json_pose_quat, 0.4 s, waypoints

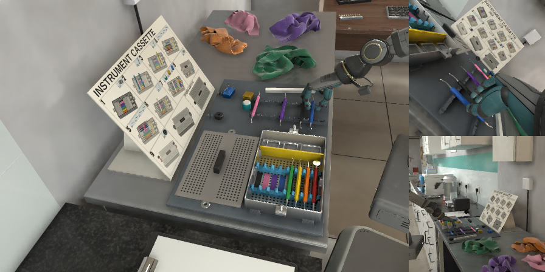R 403 10 44, 13 4 -99, 95 29 13, 13, tips 13 26 105, 18 52 105, 3 52 105. Base. Camera 189 779 642, 48 -57 -67, -82 -56 -11
{"arm": {"position": [0.403, 0.010, 0.044], "rotation": [0.040, 0.593, 0.802, 0.054], "gripper": 0.013, "thumb": [0.013, 0.026, 0.105], "index": [0.018, 0.052, 0.105], "middle": [0.003, 0.052, 0.105]}, "base": [0.000, 0.000, 0.000]}

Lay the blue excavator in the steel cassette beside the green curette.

{"arm": {"position": [0.402, 0.011, 0.029], "middle": [0.003, 0.052, 0.106]}}
